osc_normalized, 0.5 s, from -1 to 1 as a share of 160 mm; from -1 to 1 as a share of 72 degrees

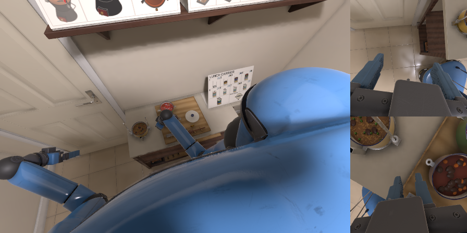R 478 -126 122, 27 15 -95, 49 -87 0, 26. L 502 394 278, 37 -20 -90, -48 -88 0, 94. Base. Camera 88 -33 935, 43 -24 -87, -49 -87 0

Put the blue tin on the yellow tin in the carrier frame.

[0.006, -0.357, -0.076, -0.008, 0.010, -0.003, 0.44, 0.000, 0.000, 0.000, 0.000, 0.000, 0.000, -1.00, 0.000, 0.000, 0.000]
